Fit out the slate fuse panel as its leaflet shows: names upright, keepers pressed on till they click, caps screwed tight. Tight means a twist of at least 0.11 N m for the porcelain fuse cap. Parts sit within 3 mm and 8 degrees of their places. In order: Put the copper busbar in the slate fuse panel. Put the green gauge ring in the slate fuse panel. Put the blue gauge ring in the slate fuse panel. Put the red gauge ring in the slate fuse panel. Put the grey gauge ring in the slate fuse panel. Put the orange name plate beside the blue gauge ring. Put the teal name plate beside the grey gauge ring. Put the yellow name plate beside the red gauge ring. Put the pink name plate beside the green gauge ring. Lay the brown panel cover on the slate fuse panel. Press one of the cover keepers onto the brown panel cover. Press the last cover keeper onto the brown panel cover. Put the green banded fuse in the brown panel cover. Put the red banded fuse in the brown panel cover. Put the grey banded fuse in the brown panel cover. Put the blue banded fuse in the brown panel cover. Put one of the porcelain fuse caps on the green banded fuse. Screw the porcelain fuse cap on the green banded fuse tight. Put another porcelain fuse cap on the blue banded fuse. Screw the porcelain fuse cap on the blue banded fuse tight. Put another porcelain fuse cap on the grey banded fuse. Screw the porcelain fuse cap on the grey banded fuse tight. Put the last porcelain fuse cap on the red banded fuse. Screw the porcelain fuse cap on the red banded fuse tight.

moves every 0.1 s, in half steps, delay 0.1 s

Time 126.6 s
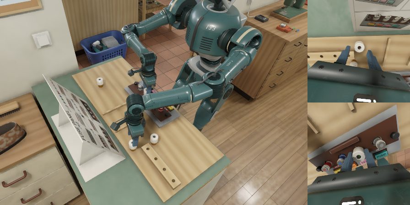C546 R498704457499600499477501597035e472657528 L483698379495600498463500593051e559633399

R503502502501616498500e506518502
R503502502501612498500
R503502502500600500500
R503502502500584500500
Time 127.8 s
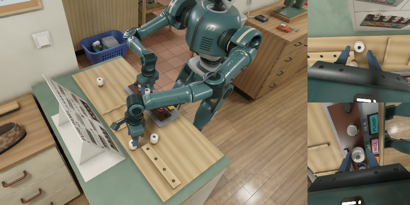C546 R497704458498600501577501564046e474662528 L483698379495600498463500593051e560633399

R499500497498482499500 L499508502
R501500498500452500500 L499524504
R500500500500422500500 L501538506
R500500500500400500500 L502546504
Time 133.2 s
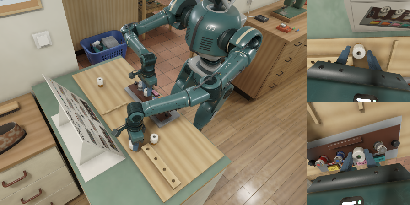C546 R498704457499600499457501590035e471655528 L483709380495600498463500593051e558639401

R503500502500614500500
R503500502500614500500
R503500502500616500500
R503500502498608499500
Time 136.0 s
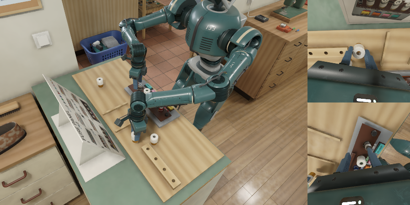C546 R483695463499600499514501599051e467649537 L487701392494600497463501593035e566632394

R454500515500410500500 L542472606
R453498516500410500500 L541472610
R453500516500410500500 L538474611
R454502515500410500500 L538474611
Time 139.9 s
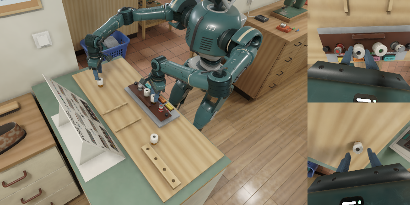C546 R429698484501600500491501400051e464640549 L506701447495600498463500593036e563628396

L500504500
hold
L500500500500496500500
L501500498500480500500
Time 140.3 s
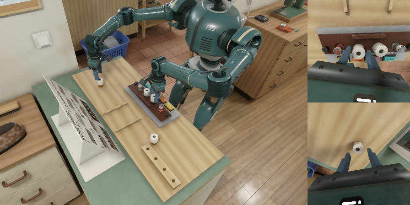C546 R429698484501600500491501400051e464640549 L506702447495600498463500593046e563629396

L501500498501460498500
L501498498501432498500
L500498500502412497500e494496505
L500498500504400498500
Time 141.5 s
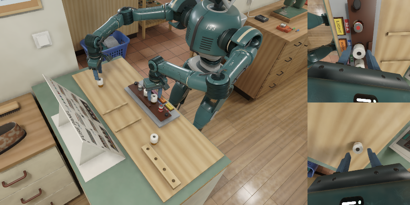C546 R429698484501600500491501400051e464640549 L506701444500600501410500457046e563631397

hold
hold
hold
hold
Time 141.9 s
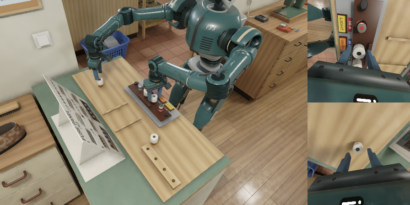C546 R429698484501600500491501400051e464640549 L506701444500600501413500452046e563631397

hold
hold
L500500500500506500500
L500500500500532500494
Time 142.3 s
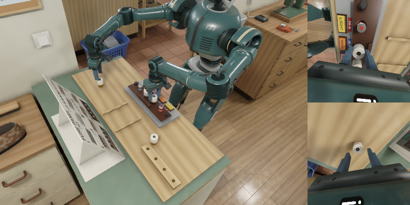C546 R429698484501600500491501400051e464640549 L506701444500600501412500452036e563631397

L500500500500564500500e501490498
L500500500500592500500
L500500500500608500500
L500500500500616500500
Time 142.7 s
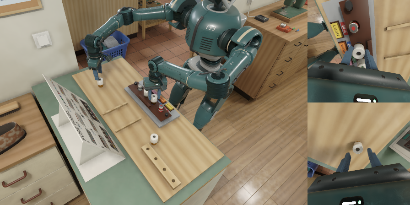C546 R429698484501600500491501400051e464640549 L506701445500600501400500500036e563630397

L500500500500616500500
L500500500500616500500
L502500501500616500500
L502500501500616500500
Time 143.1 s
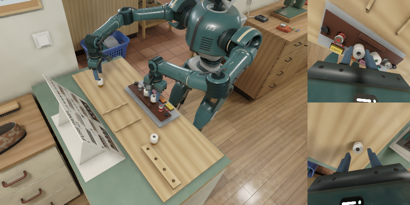C546 R429698484501600500491501400051e464640549 L506701447501600500432500574035e563630397

L502500501500618500500e497492501
L502500501500618500500
L503500499500616500500
L503500499500618500500
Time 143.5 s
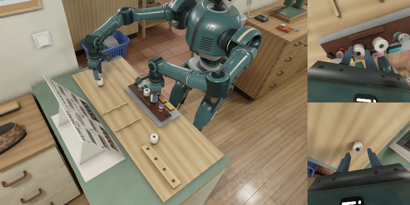C546 R429698484501600500491501400051e464640549 L507702447501600500509500600035e562629397

L503502499500618500500
L503500499498618499500
L501500498498616499500
L501500498498616499500
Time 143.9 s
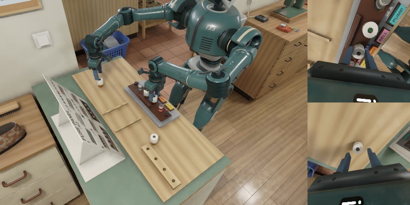C546 R429698484501600500491501400051e464640549 L509702447500600499580500559036e562629397

L501500498500616500500e497496501
L501500498500616500500
L501500498500618500500
L501500498500616500500
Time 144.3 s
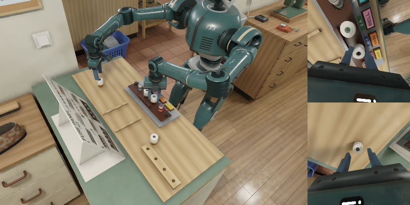C546 R429698484501600500491500400051e464640549 L509702446499600499598500480035e562629397

L501500498500616500500
L501500498500616500500
L499500497500616500500e498490503
L499500497500616500500
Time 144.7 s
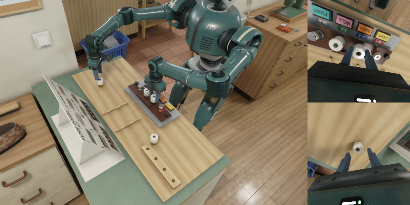C546 R429698484501600500491501400051e464640549 L509702444499600500551500414035e562629397

L498500499500614500500
L498500499500604500500
L498500499500584500500
L498500499500550500500
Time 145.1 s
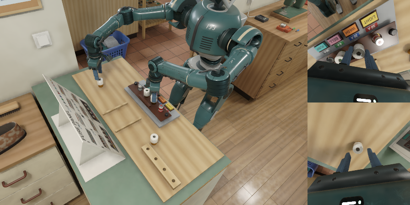C546 R429698484501600500491501400051e464639549 L507702444499600501477500403035e562628397

L498500499500520500500
hold
R500500500
L498500499500500500515
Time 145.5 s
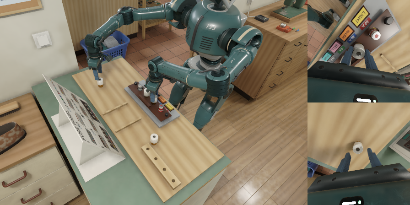C546 R429698484501600500491501400051e464639549 L507702444499600501463500407036e562628397

L498500499500500500511
hold
hold
L502498501500494500500
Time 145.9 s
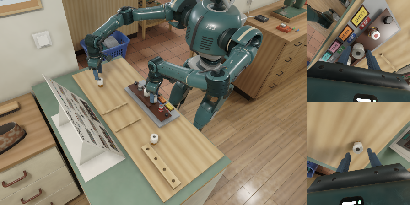C546 R429698484501600500491501400051e464639549 L507702443499600501462500407047e562628397

L502500501500464500500
L500500500500432500500
L499500502500404500500
L499500502500386500500
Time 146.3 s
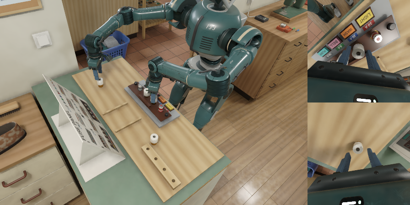C546 R429698484501600500491501400051e464639549 L507702444499600500494500400047e562629397

Re498500499 L500500500500380500500e500498500
L501500498500378500500
L502500501500376500500
L500500500500378500500
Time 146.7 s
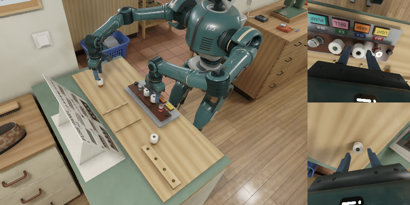C546 R429698484501600500491501400051e464639549 L509702444499600499572500431047e562629397

L500500500500378500500
L500500500500378500500
L502500501500376500500e501496503
L500502500500376500500
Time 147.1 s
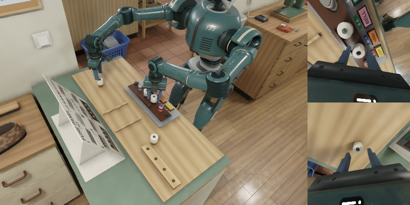C546 R429698484501600500491501400051e464639549 L509702446500600499599500511047e562629397

L500500500500378500500
L500500500500380500500
L500500500500378500500
L500500500500376500500
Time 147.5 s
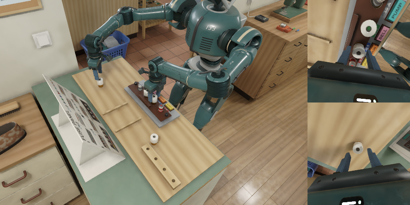C546 R429698484501600500491501400051e464639549 L508702447501600499556500583047e563630397

L500500500500376500500
L500500500500376500500e497496501
L500500500500378500500
L500500500500382500500
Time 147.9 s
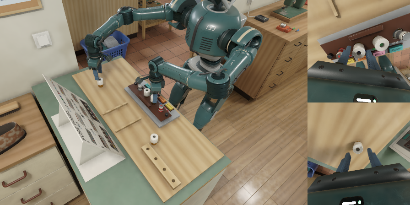C546 R429698484501600500491501400051e464639549 L507702447501600500471500596047e563630397

L500502500500392500500
L500502500500410500500
L500500500500446500500
L500500500500480500500
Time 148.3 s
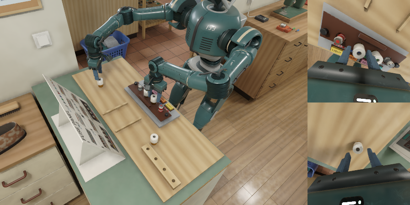C546 R429698484501600500491501400051e464639549 L506702446500600501415500553047e563631396

hold
hold
L500500500500500500485
hold
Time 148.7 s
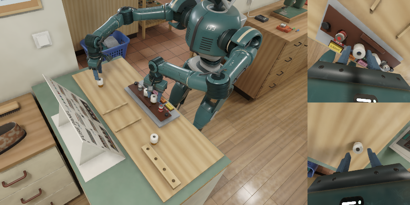C546 R429698484501600500491501400051e464639549 L506702446500600501413500550045e563631396

hold
hold
L500498500500506500500
L500498500498534499494
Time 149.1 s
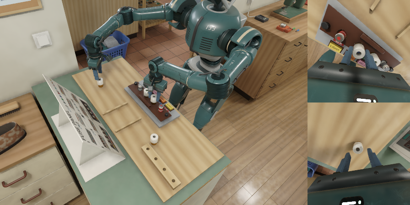C546 R429698484501600500491501400051e464639549 L506702446500600501413500550036e563631396

L500498500500564500500
L501498498500592500500
L500498500500606500500
L500498500500614500500
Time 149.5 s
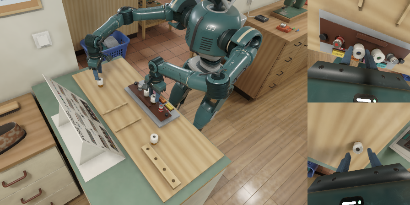C546 R429698484501600500491501400051e464639549 L506702447501600501449500586036e563631396

L500498500500614500500e496490502
L500500500500616500500
L500500500500614500500
L500500500500614500500
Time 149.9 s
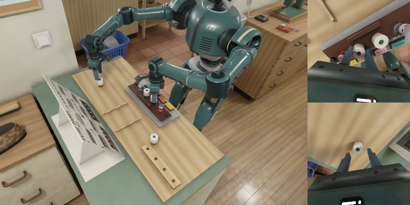C546 R429698484501600500491501400051e464639549 L508702447501600500528500596036e562630397

L500500500500616500500
L500500500500616500500
L500500500500616500500
L500500500500614500500e497494501
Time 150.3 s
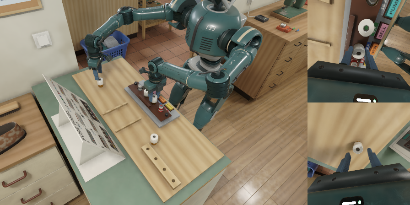C546 R429698484501600500491501400051e464639549 L509702446501600499589500545036e562630397

L500500500500616500500
L500500500500616500500
L500498500500616500500
L500498500500616500500
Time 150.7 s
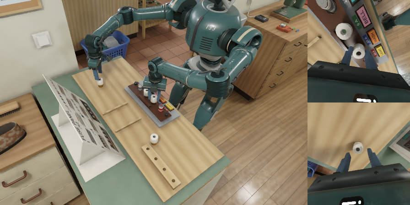C546 R429698484501600500491501400051e464639549 L509703445500600499593500464036e562629397

L500498500500616500500
L500498500500614500500e499490502
L500498500500614500500
L500498500500616500500
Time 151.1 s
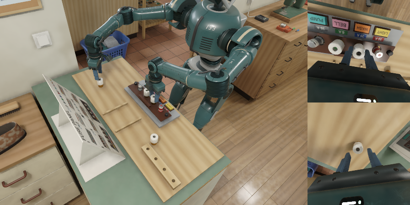C546 R429698484501600500491501400051e464639549 L508703444499600500538500407036e562628397

L500500500500614500500
L500498500500602500500
L500498500500584500500
L501498498500550500500
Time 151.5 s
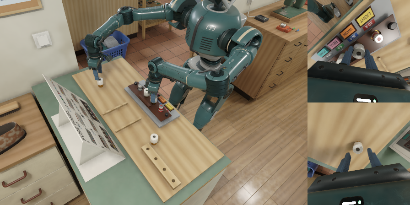C546 R429698484501600500491501400051e464639549 L507703444499600500463500407036e562629397

hold
hold
L500498500500500500500
L500498500500500500514
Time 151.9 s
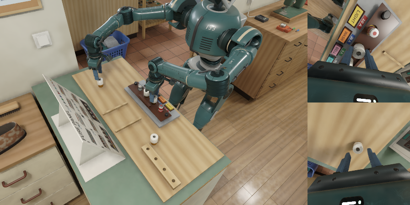C546 R429698484501600500491501400051e464639549 L507703444499600500449500414036e562629397

L500498500500500500511
hold
hold
L502500501500494500500
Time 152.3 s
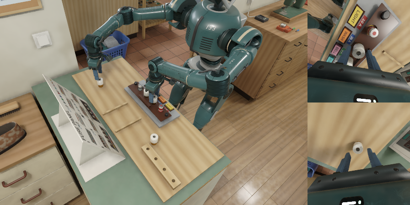C546 R429698484501600500491501400051e464639549 L507702444499600500449500414047e562628397

L502500501500468500500
L500500500500436500500
L501500498500410500500
L501500498500392500500e500498500
